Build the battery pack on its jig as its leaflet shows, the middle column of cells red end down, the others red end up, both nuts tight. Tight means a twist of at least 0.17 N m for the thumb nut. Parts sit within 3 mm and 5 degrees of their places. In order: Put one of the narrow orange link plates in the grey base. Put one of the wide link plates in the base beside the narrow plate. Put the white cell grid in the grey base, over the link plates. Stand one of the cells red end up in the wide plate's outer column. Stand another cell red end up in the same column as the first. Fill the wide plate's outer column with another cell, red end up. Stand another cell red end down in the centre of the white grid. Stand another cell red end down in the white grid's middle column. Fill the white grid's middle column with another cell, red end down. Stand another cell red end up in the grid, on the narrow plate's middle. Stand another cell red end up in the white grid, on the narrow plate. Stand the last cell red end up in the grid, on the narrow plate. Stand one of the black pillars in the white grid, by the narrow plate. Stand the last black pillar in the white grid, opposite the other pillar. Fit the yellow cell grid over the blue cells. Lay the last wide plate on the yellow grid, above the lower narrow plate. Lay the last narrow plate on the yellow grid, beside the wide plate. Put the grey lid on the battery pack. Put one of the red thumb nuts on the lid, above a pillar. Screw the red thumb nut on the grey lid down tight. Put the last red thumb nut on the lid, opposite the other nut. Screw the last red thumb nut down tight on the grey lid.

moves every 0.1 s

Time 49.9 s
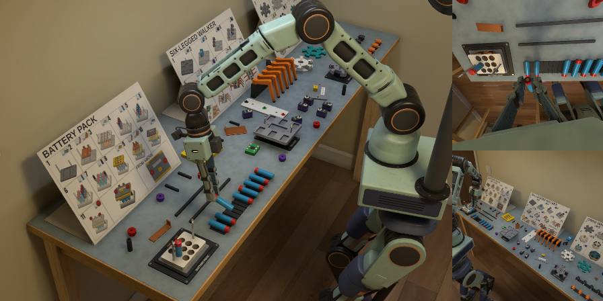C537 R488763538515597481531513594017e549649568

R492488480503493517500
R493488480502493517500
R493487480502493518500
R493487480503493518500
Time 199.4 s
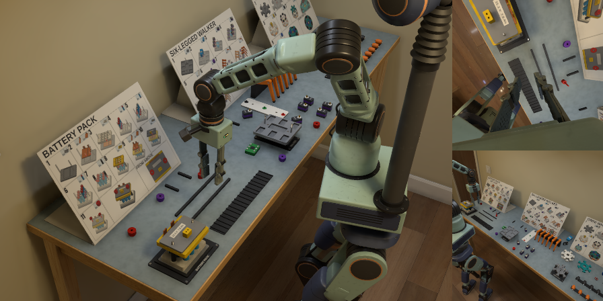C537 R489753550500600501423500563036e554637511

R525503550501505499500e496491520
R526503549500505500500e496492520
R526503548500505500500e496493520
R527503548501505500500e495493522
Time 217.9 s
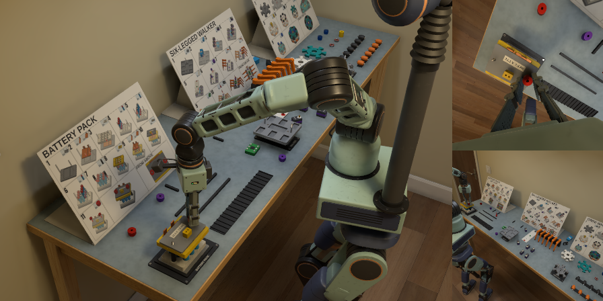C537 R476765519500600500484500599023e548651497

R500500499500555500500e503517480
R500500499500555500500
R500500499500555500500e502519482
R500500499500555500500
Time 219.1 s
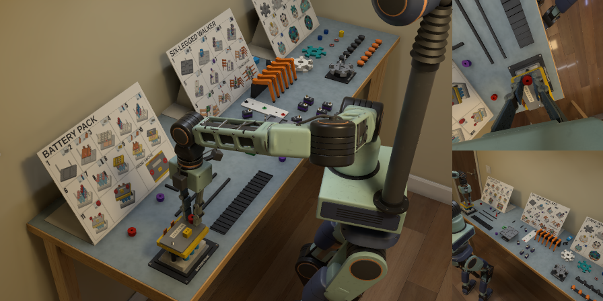C537 R476765519500600500572500430023e551674479

R501500499500555500500e500517492
R501500499500555500500
R501500499500555500500e499516494
R501500499499555500500
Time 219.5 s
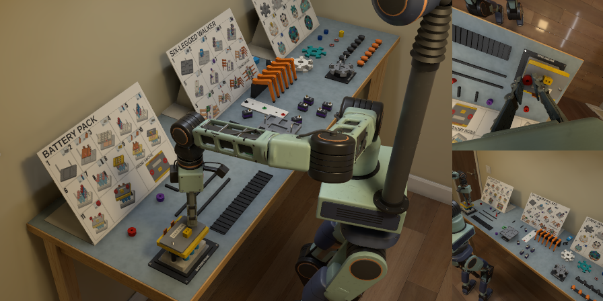C537 R475765519500600500497500400023e551681476

R501500499499551500500e499513496
R501500499500532500500
R501500498500511500500
hold
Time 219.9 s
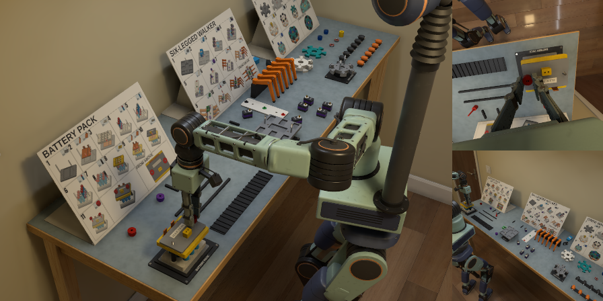C537 R476765519499600501459500409023e551685474

hold
R501500498499495499510
R501500498499488499506
R501500499500471500500e501493502
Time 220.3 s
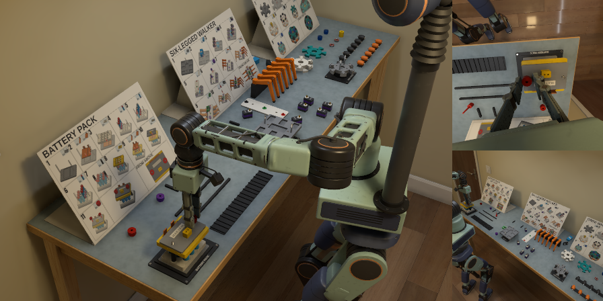C537 R476765519500600500471500404029e551684475

R500500501500454500500
R500500501500446500500e500486505
R499500500500445500500
R500500500500445500500e501486506
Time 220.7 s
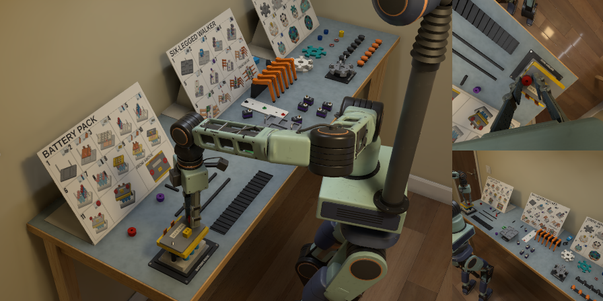C537 R476765519500600500549500413029e551678477

R500500501500445500500
R500500501500445501500e501484507
R500499500500445500500
R500500500500444500500e500483509
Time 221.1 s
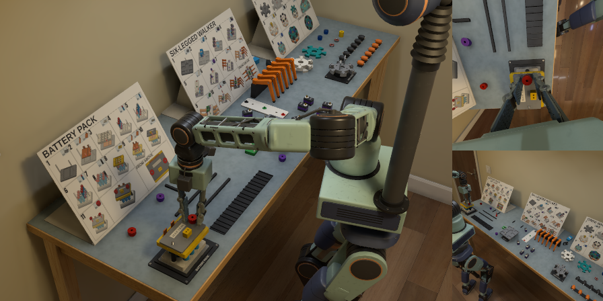C537 R476765519500600500598500478029e551671480

R500500500500445500500
R501500500500445500500e500483511
R500499500500445500500
R500500501500446500500e499483513
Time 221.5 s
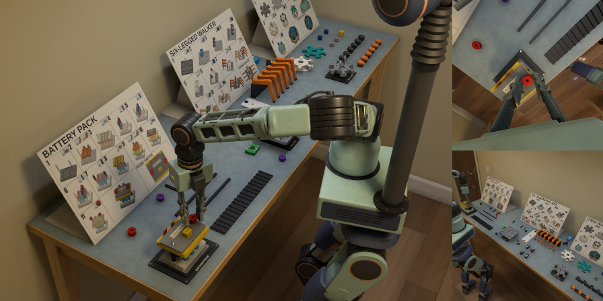C537 R476765519500600500582500557029e550663485

R499500500500445500500
R500500500500444500500e498482514
R500499500500444500500
R500500500500445500500e498483516
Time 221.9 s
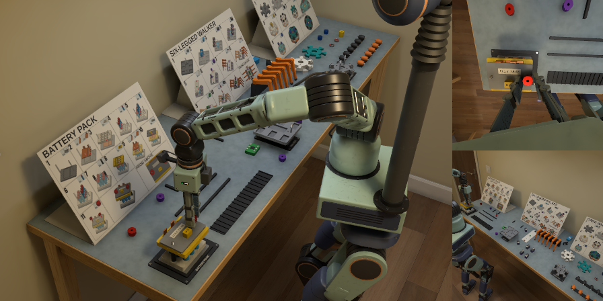C537 R476765519501600500513500599029e549655492

R500500500500445500500
R500500500500445500500e498485518
R500499500500446500500
R500500500500445500500e497486519
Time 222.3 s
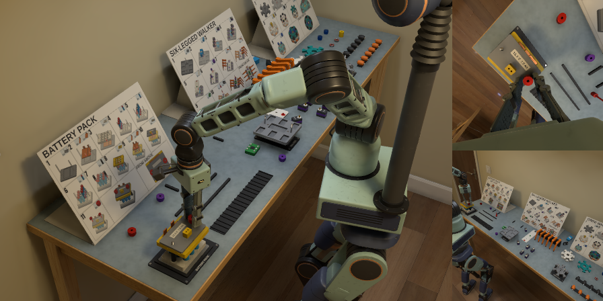C537 R476765519500600500436500577029e548649500

R500500501500445501500
R500500501500445500500e496488518
R500499500500445500500
R500500499500445500500
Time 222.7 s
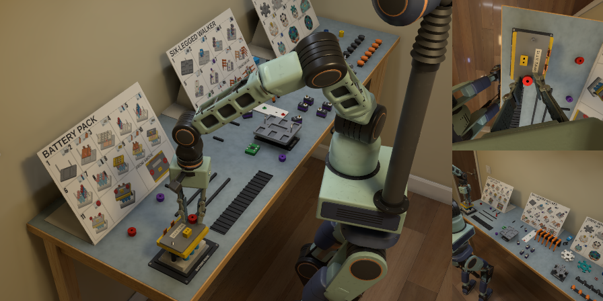C537 R476765519500600500400500504029e546643509

R500500500500444500500e496491518
R500500501500444500500
R500500500500446500500
R500500500500445500500e496494516
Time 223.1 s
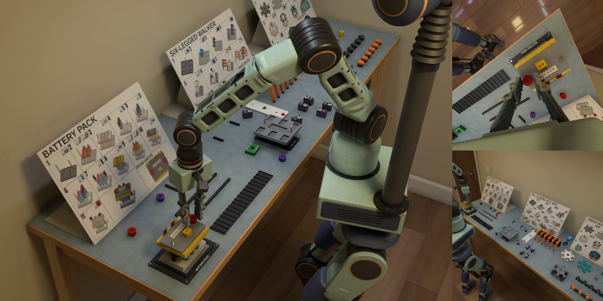C537 R476765519500600500430500428029e544640517

R500500500500449500500
R500500499500468500500
hold
hold
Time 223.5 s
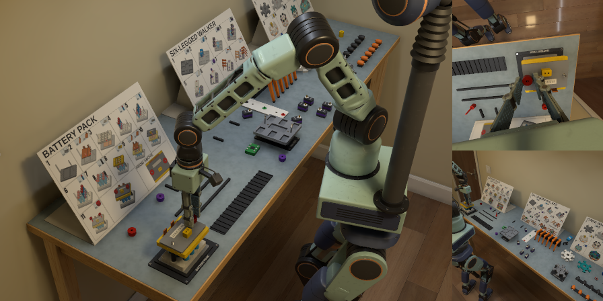C537 R476765519500600500463500407029e542638521

hold
R500500501500504500484
R500500501500511500500
R501500500500528500500e503503490
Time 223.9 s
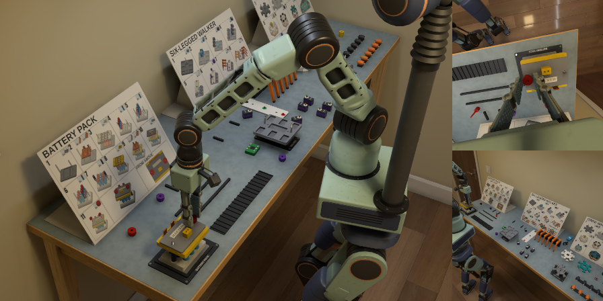C537 R476765519500600500451500413029e543638521

R501500499500546500500
R500500499500554500500e505507482
R499500500500555500500
R500500500500555500500e505509480
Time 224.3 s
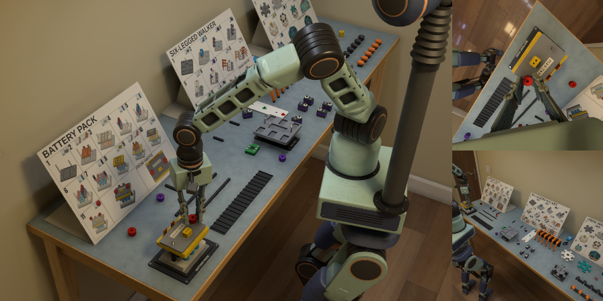C537 R476765519500600500403500474024e545641514

R500500500500555500500
R500500500501555500500e505511479
R500500500501554500500
R500500500500555500500e504513479
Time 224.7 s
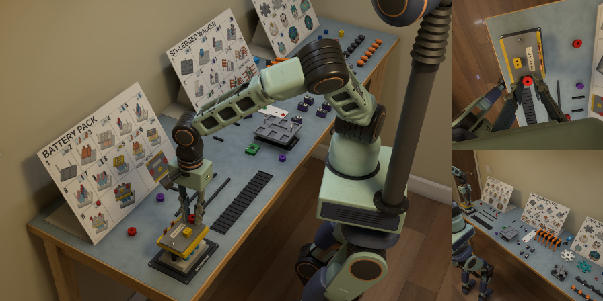C537 R476765519500600500416500555024e547645505

R500500500500556500500
R501500500500554500500e504514480
R501500500500554500500
R501500500500556500500e504517480
